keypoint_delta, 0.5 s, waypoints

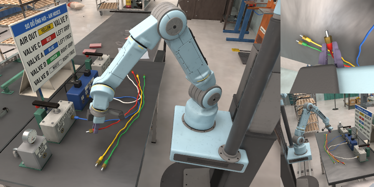R -184 600 594, -25 96 -10, -36 0 93, 13. Base. Camera 692, 0 58 82, 100 0 0

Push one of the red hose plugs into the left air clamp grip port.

R440516501483499538508499518 B500500500
